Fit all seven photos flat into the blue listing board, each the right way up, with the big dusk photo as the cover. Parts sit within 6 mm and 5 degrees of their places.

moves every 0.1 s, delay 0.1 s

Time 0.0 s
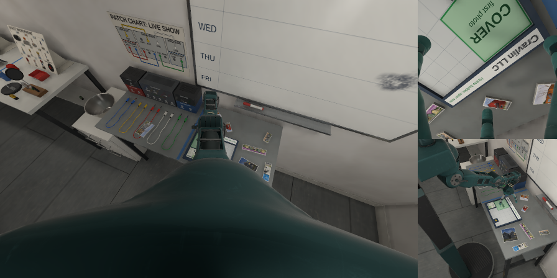C562 R500691361500600500509500600148t500416653i573542653m427542653e501608318 E505563

hold
R499500500500502500500t500506500i495497500m505497500
R498500501501506499500t500512500i490494500m510494500
R496500502501512498500t500511500i490494500m510494500
R494500502501518498500t500509500i491495500m509495500
R491499503501524498500t500506500i491495500m509495500
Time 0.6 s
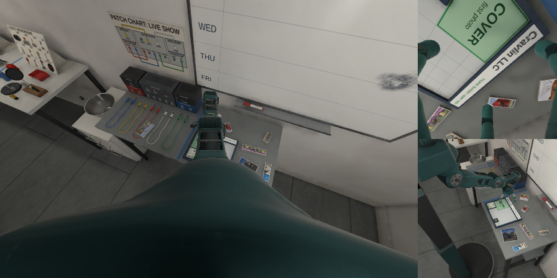C562 R499691362502600501521499598128t500427653i563536653m437536653e501609317 E505563

R489499502501530498500t500505500i491495500m509495500
R487499499500533499500t500505500i491495500m509495500
R486499494498535500500t500507500i491495500m509495500
R485499488497535501500t500508500i491495500m509495500
R483499481497535502500t500508500i490494500m510494500
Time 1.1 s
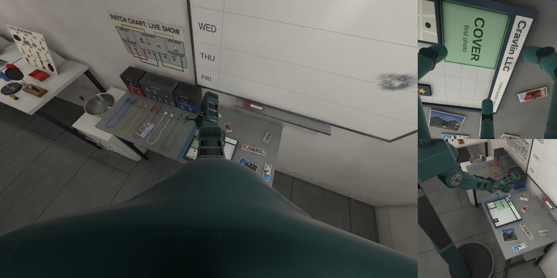C562 R492690361505600498572498570102t500437653i550529653m450529653e501616311 E505563

R481499470498531502500t500508500i490494500m510494500
R480499459499524502500t500508500i490494500m510494500
R479499449500517502500t500508500i490494500m510494500
R478501442502510501500t500508500i489494500m511494500
R477501437503504500500t500511500i489494500m511494500
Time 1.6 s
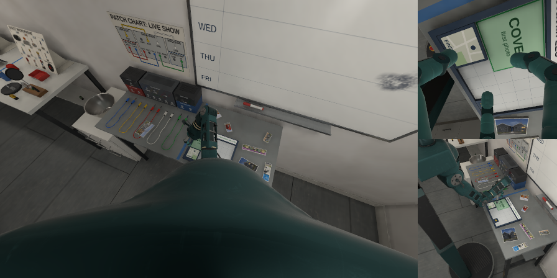C562 R481689341499600495595502531071t500450653i535520653m465520653e500636287 E505563

R477500436504498500500t500512500i489493500m511493500
R476499438503493500500t500513500i489493500m511493500
R475498439502489499500t500513499i494497499m506497499
R472499441501487499500t500513499i494497499m506497499
R469501443500486500500t500513500
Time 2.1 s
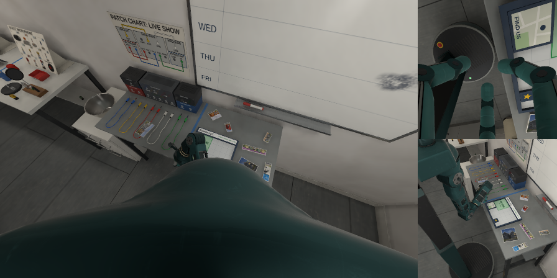C562 R468688307500600502592499540037t500468653i521512653m479512653e499645254 E505563

R467501445499487500500t500505498i491495497m509495497
R466500446499490500500t500501500i499500500m501500500
R465499447499492500500t500502501i500500501m500500501
R466498446498495500500t500511497i490494495m510494495
R468498447498497500500t500500501i501501501m499501501
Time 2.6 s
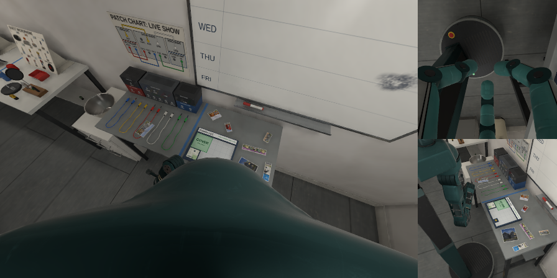C562 R450688278501600501583498556024t500477653i517510652m483510652e506645240 E505563

R471499453499499501500t500500501
R475499460t500497502
R481499467
R487499477499500502500
R493500489
